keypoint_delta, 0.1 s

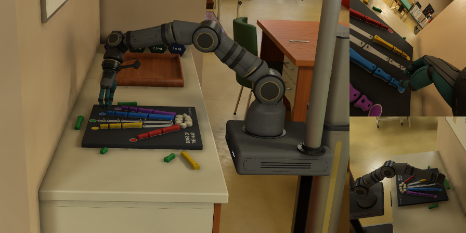R -200 604 1690, -2 100 -4, -28 -5 -96, 17, tips 13 25 104, 18 55 105, 3 55 105. Base. Camera 658, 1 35 94, 100 -4 0

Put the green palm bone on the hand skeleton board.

R490497491507501502490501499t500499500i500499500m500500500 B500500500
